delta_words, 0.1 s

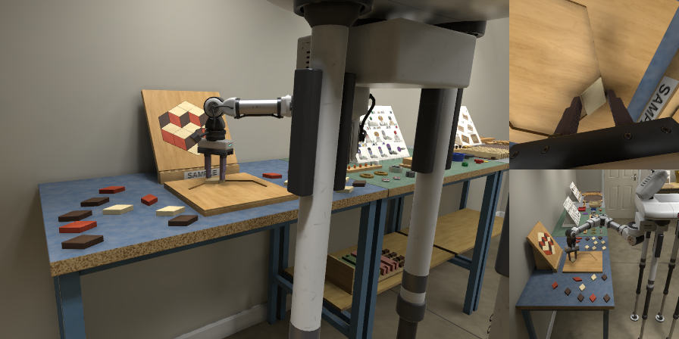R -124 261 1081, 0 100 0, -89 0 45, 43. Base. Camera 300, 1 21 98, 100 -2 0

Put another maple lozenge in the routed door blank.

R left 9 up 24 near 12 open 9 B500500500
